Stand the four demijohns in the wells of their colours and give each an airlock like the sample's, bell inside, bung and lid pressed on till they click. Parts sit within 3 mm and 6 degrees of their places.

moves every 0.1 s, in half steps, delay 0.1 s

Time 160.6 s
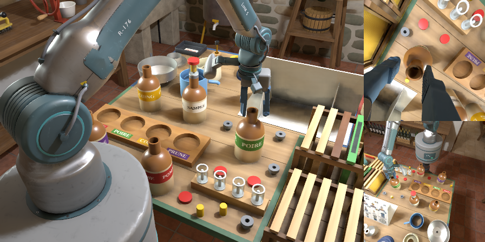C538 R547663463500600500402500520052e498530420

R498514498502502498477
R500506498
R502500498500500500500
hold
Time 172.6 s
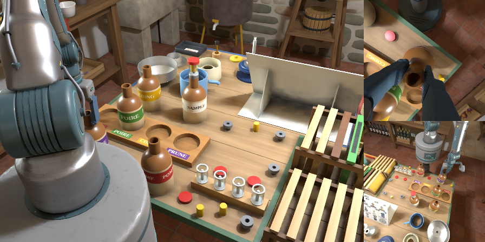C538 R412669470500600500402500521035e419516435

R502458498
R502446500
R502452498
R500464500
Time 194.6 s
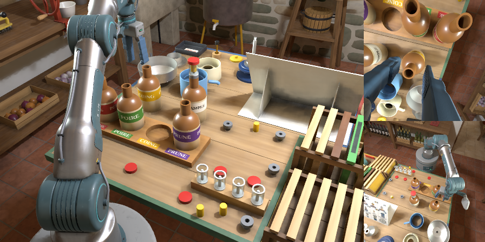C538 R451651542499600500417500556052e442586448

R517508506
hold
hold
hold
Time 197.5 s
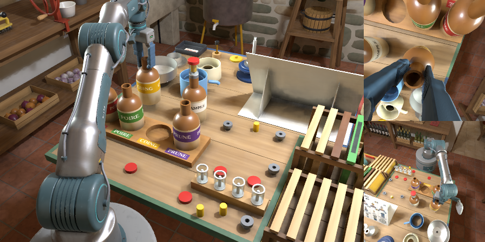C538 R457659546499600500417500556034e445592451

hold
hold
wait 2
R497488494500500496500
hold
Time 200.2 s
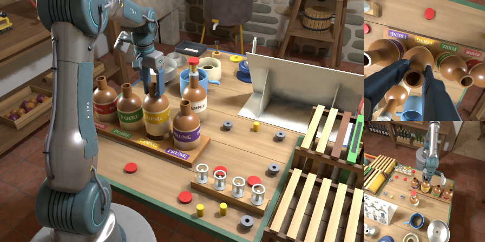C538 R468657493500600500417500556034e446553408

hold
hold
hold
R500490498
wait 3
R498498500
R496506500
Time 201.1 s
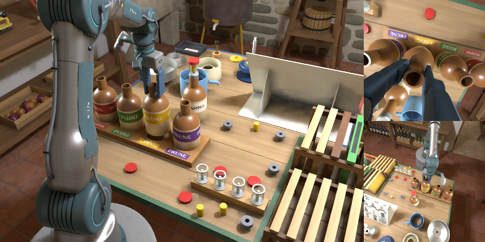C538 R468657493500600500417500556034e446553408

R496510500
R498506498
R500504498
R500504498
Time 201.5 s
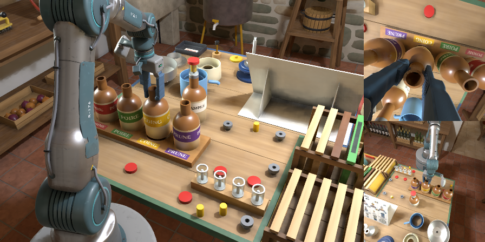C538 R467661493500600500417500556034e446554410

R500506498
R498508498
R498508496
R500506496
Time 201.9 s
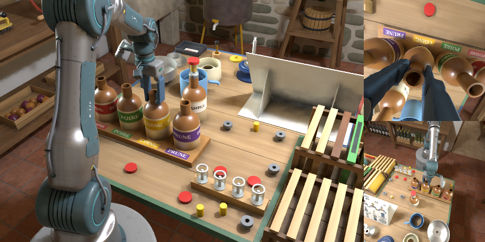C538 R467666493500600500417500556034e446555411

R500498498
R500500498500500500517
hold
hold
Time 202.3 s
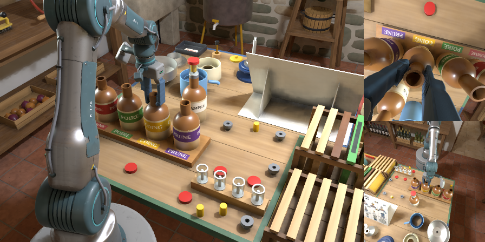C538 R467667493500600500417500556034e447556412

hold
hold
hold
R498480498
R498458500
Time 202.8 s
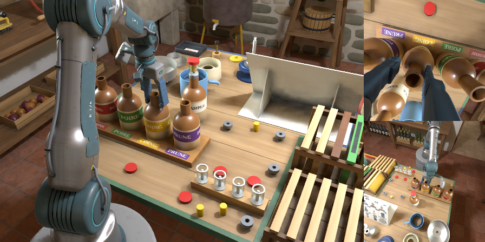C538 R467667493500600500417500556051e447556413

R502434500
R510424497
R536432496500500502500
R566454493500500502496
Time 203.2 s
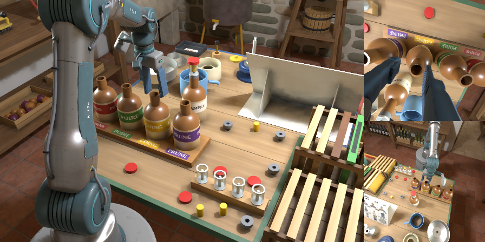C538 R468655493500600500417500556051e446553408

R590482492500500502500
R602502491502500502500
R605516489
R603520489502500500500
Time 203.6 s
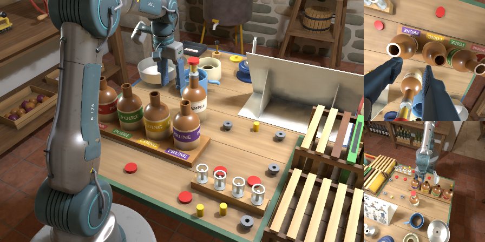C538 R486650492498600501417498556047e453554408

R601524489
R602526491502500502500
R602526491
R601526489
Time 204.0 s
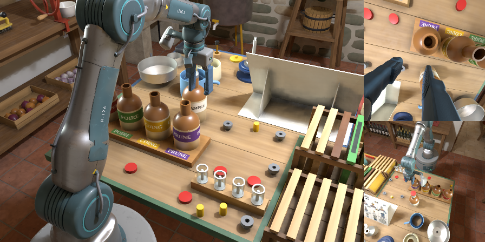C538 R509656490496600502417496556047e464559412

R601524489502500500500
R602524491
R602524491502500500500
R600526491
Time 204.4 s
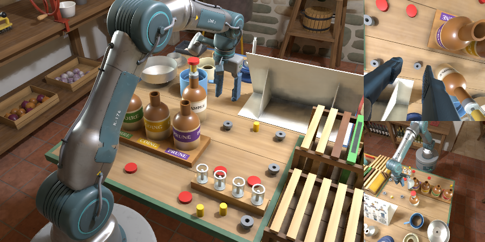C538 R531662488495600503417494556047e477568416

R602526491502502500500
R601526489502502502500
R599530489
R598538492502500500500
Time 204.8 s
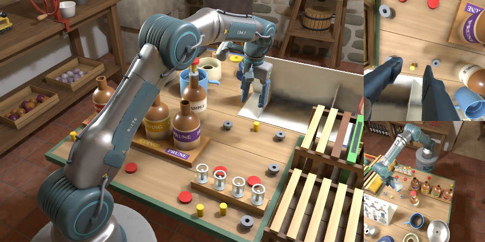C538 R554668487493600504418492556047e492580420

R590550492
R582562491502500500500
R562574493502500500500
R544580495502500500500
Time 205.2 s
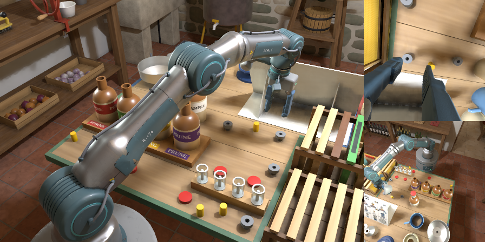C538 R574679485492600505418490556047e506600422

R522568498
R508548497
R498520498
R498504498
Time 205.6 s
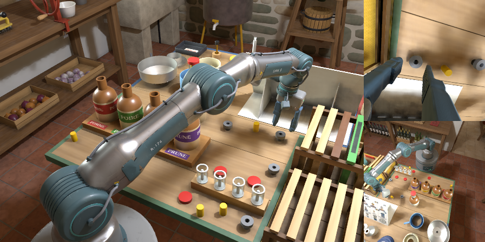C538 R581694484491599506418490556047e511613424

hold
hold
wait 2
R496496498
R494496499
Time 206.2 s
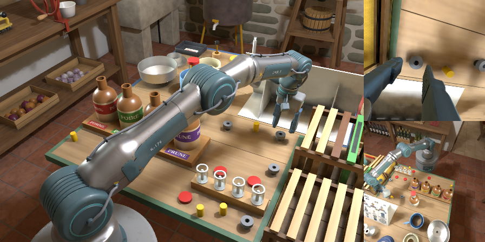C538 R581695484492599506418490556047e511613424

hold
hold
hold
R497508494
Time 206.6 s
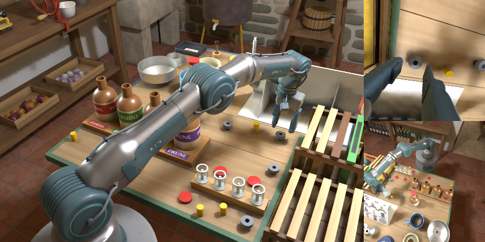C538 R580695485492599506418490556047e511612424

R495520492
R495530494
R496534496
R498528496
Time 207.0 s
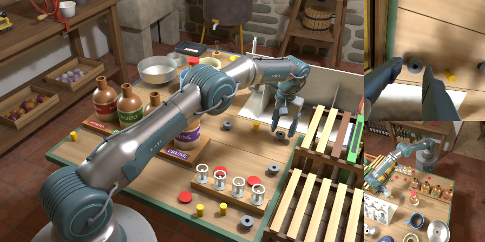C538 R580700484492599506418490556047e512613424

R498516496500500500480
R500506496
R502500496
hold
